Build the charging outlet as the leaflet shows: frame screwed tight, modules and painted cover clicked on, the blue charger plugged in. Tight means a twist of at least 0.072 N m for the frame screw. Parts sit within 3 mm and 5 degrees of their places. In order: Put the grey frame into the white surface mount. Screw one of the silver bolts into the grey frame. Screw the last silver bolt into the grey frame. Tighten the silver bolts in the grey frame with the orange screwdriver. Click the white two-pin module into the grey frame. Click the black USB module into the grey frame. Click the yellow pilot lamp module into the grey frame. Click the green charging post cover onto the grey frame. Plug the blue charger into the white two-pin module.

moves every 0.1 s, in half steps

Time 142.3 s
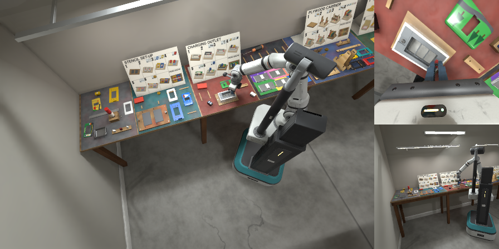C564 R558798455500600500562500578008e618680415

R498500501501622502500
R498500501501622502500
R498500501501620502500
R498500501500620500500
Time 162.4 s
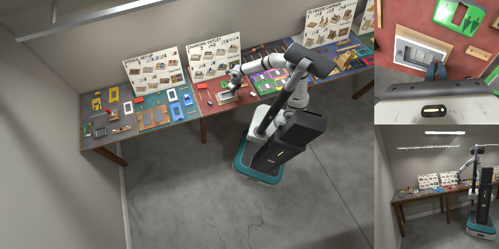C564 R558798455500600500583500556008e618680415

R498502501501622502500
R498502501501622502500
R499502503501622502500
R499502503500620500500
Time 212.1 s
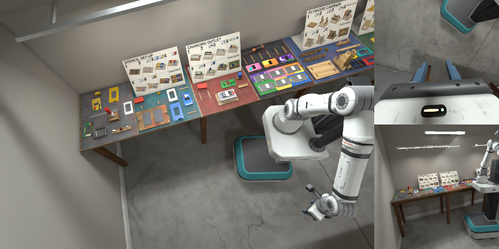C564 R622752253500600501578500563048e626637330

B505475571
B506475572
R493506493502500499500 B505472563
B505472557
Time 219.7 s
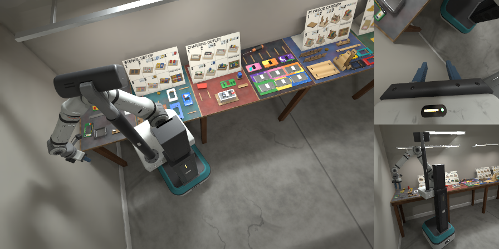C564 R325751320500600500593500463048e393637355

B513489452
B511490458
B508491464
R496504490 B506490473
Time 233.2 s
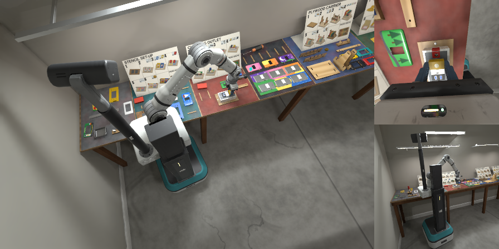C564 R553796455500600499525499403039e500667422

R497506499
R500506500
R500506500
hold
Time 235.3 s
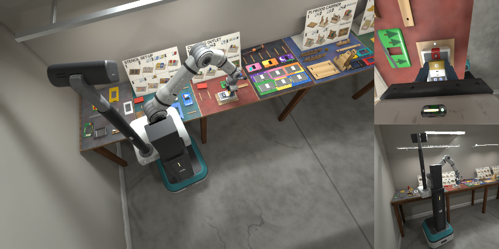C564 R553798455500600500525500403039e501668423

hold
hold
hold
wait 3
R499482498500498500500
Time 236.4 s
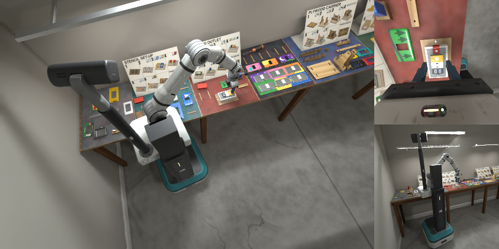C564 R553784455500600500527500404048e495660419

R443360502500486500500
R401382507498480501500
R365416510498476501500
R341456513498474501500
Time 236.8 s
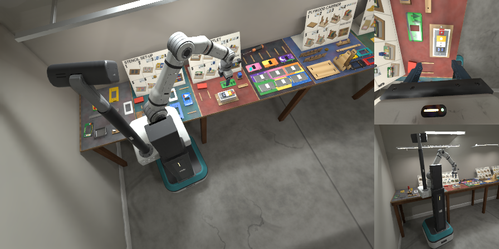C564 R535760456501600500540500408080e475643413

R331482512500476500500
R328498510499476503500
R326502511499476503500
R327502512499476503500
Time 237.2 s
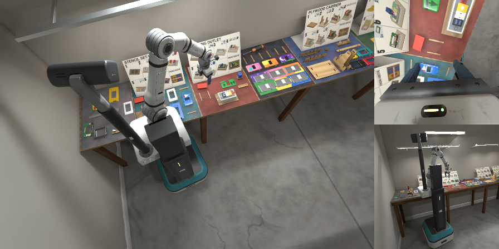C564 R502758459501600500554499416086e456634408

R327502512501478502500
R329502511501478502500
R328502510501478502500
R325502506499476503500
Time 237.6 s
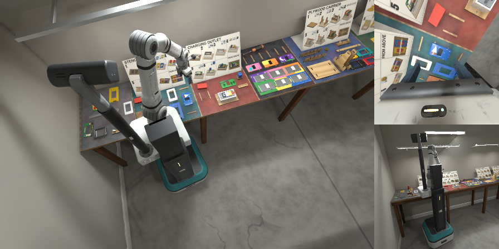C564 R467758461501600500567499425086e441630403

R326502504499476503500
R328502495499476503500
R328502488501478502500
R327502482502478503500
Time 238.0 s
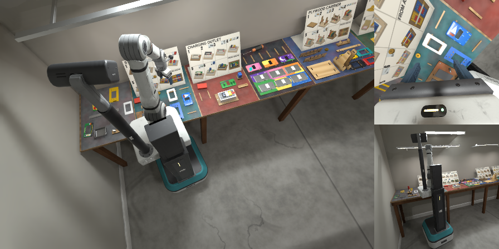C564 R433758460502600500578499437086e431629398

R328502476500476504500
R330502468498476504500
R330500461499476503500
R331500451499476503500
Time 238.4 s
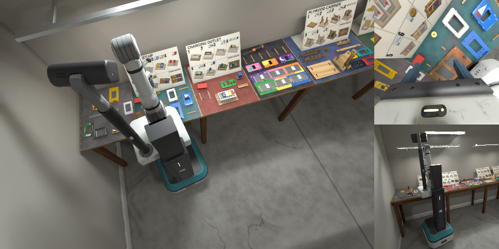C564 R399758454502600500587499451086e424629398

R334500444499476503500
R337502438498476504500
R338502435498478504500
R340500427499478503500
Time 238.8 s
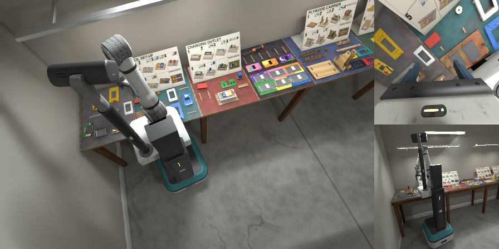C564 R367758442501600500594499466086e413630399

R344500422499478503500
R345500417499476503500
R347502416498476504500
R347502416499476503500
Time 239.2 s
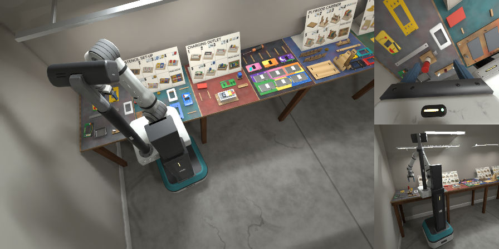C564 R337758426501600501598499481086e398634397

R347502416498478501500
R346500414498478501500
R346504414498478501500
R350516416499476503500
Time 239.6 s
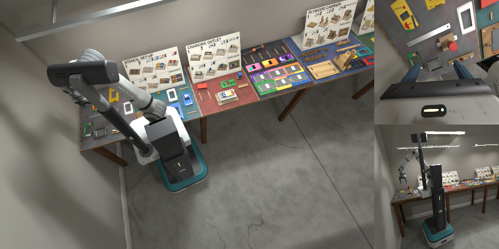C564 R307758409501600500600499496086e380642393

R357532421499476503500
R383554436499480503500
R411572451498486501500
R441586468498492501500
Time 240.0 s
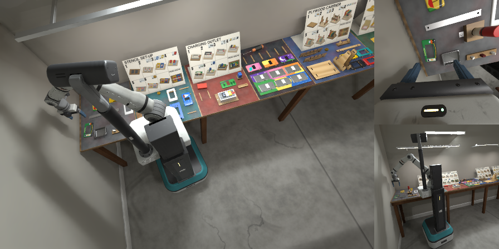C564 R284767396501600500599499510086e361656389

R459594478
R478600488
R490600495
R497600499
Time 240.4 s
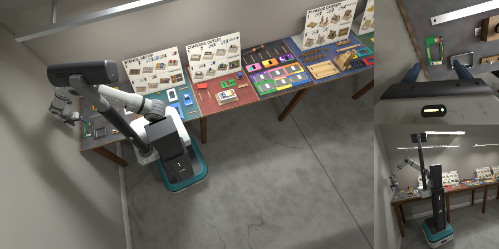C564 R278786393501600500599499511086e351668388

R497596499
R500582500
R500560500
R500532500
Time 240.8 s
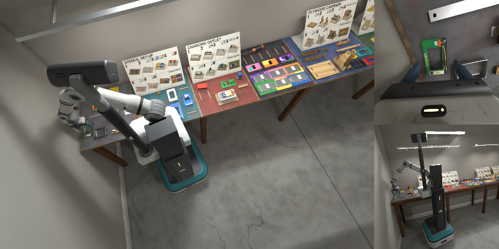C564 R278803393501600500599499511086e344677389

hold
hold
hold
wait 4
R498512501
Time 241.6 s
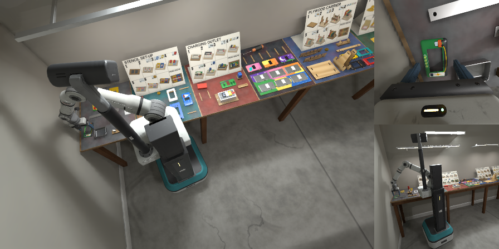C564 R278804393500600500599500511086e344678389

R497524502
R497532502
R498528501
R500518500
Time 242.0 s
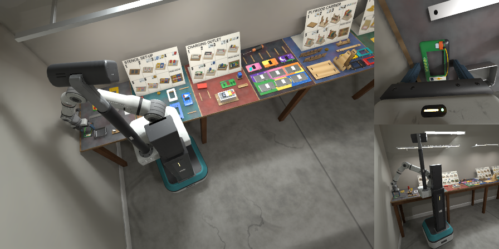C564 R278809393500600500599500511086e342682389

hold
hold
R500498500500500500460
R500498500500500500460
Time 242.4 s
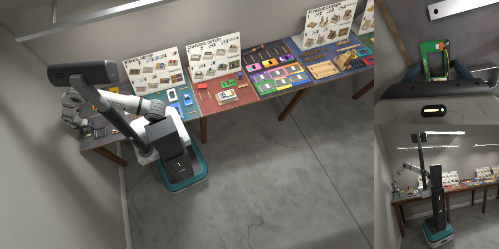C564 R277810393500600500599500511084e341683389

R500500500500500500460
R500500500500500500460
R500500500500500500460
R500500500500500500490
R500500500500500500490
R500500500500500500490
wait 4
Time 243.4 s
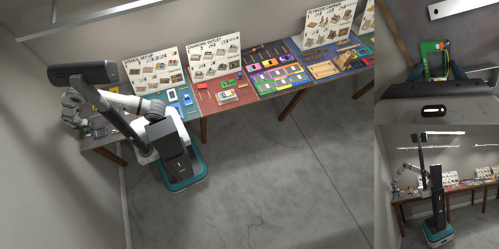C564 R277810393500600500599500511069e341683389

R500482500500502500500
R500458500
R500416500500504500500
R503382501500508500500
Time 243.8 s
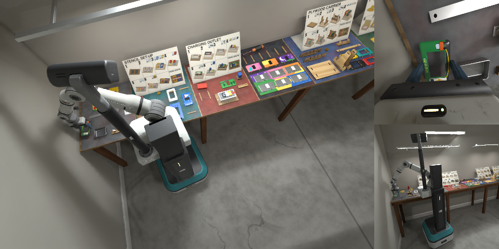C564 R277799393500600500600500509069e344678389

R506354501500510500500
R514344508500512500500
R539348521500514500500
R568364538499518498500
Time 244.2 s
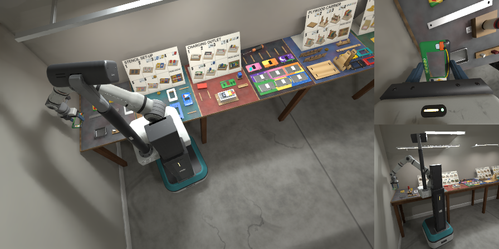C564 R282769396499600500600501500069e357660389

R603402557501522497500
R627440572501524497500
R641476580502524499500
R646492581500522500500
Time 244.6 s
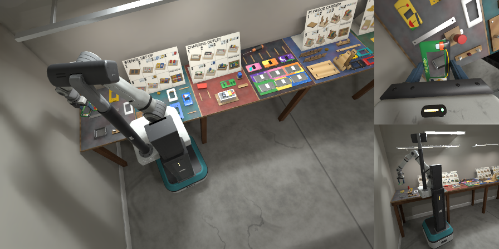C564 R307757410499600500599501484069e378643393

R649502582499522498500
R647502583501522497500
R646502584501522497500
R646502581502522499500
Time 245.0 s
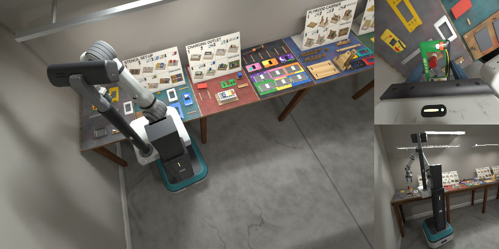C564 R336757427499600499595500469069e396635397

R648502580502522499500
R648502580502522499500
R650502577501522497500
R653502573501522497500
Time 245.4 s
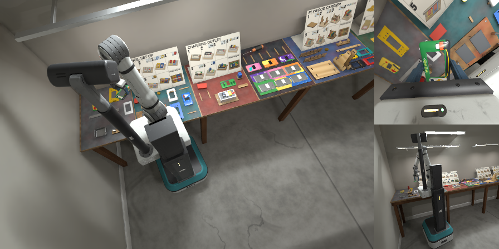C564 R365758442499600499589501455069e411631399

R656502563501522497500
R658500558501522497500
R661500551501522497500
R662502546501522497500
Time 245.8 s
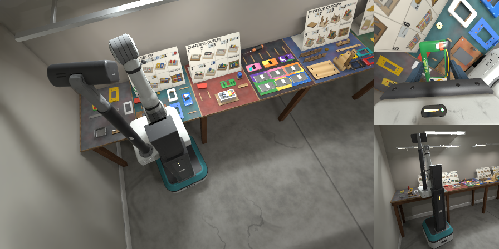C564 R397757454499600499581501442069e423629398

R665502539501522497500
R665502532502524496500
R667500524502524496500
R668500517501522497500
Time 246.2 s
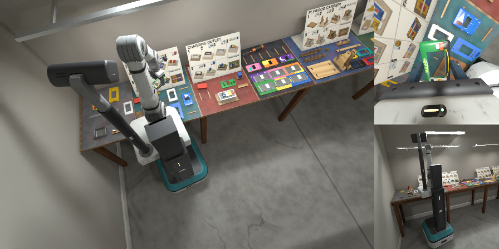C564 R430757460499600500571501429069e430628397

R669500511500522496500
R669502504500522496500
R669500497500522496500
R669500492499522498500
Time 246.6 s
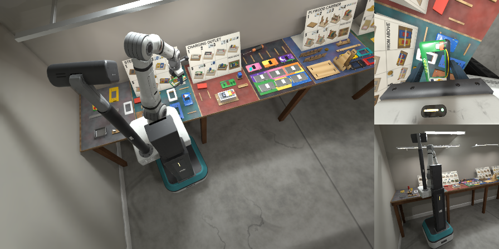C564 R463757460499600500559501419069e438629401

R670500490499522498500
R670502490499522498500
R670500487498522497500
R670500487498522497500
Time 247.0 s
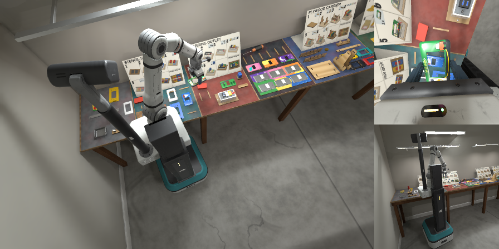C564 R496757457499600500546500411069e451632406

R670500487501522497500
R670504487501522497500
R666518487499522498500
R654538490499522498500
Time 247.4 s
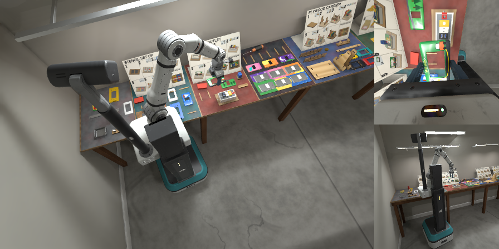C564 R529759455499600500532500405069e469639411

R622560493499518498500
R590574494501512497500
R556586496
R538594498
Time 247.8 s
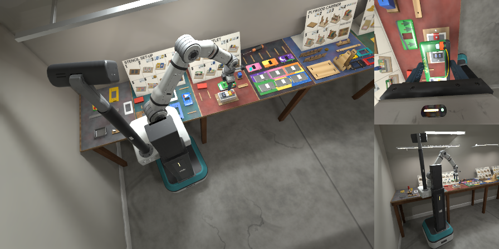C564 R545774454500600500525500403069e485650416

R522600501
R510598501
R503582501
R500562500
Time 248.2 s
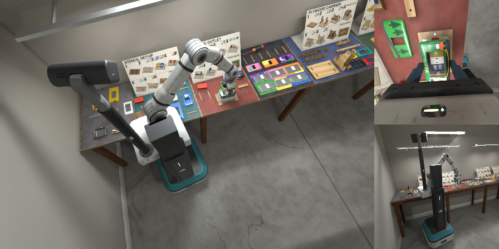C564 R547792454500600500525500403069e495661421

R500534500
R500514500
hold
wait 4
R500502500
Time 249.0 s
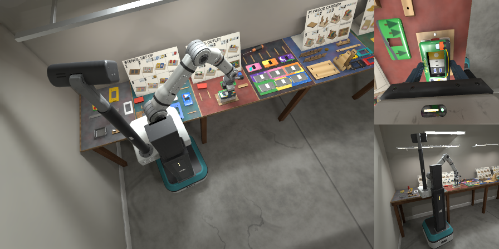C564 R547795454500600500525500403069e497663422

R499504498
R499510498
R501514497
R502516499
